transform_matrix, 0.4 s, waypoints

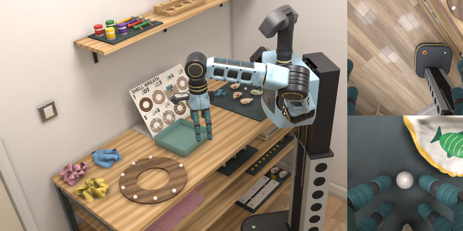R -83 -729 27, -4 -13 -99, 96 -29 0, 30, tips 18 -23 131, 19 23 131, -19 23 131, -19 -23 131. L 451 356 525, 0 0 -100, 0 -100 0, 112, tips 19 66 131, 19 -66 131, -19 -66 131, -19 66 131. Base. Camera 566 1429 1242, -2 -85 -53, -99 9 -10
right matrix: 0.286 0.957 -0.042 -0.083 0.949 -0.289 -0.129 -0.729 -0.135 -0.003 -0.991 0.027; gripper: 0.030; thumb: 0.018 -0.023 0.131; index: 0.019 0.023 0.131; middle: -0.019 0.023 0.131; ring: -0.019 -0.023 0.131
left matrix: 1.000 0.000 -0.002 0.451 0.000 -1.000 -0.001 0.356 -0.002 0.001 -1.000 0.525; gripper: 0.112; thumb: 0.019 0.066 0.131; index: 0.019 -0.066 0.131; middle: -0.019 -0.066 0.131; ring: -0.019 0.066 0.131
base: 0.000 0.000 0.000

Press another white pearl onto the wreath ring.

right matrix: 0.286 0.957 -0.042 -0.083 0.948 -0.289 -0.129 -0.729 -0.136 -0.003 -0.991 0.026; gripper: 0.019; thumb: 0.018 -0.017 0.131; index: 0.019 0.016 0.131; middle: -0.019 0.017 0.131; ring: -0.019 -0.018 0.131
left matrix: 1.000 0.000 -0.001 0.451 0.000 -1.000 0.000 0.356 -0.001 0.000 -1.000 0.525
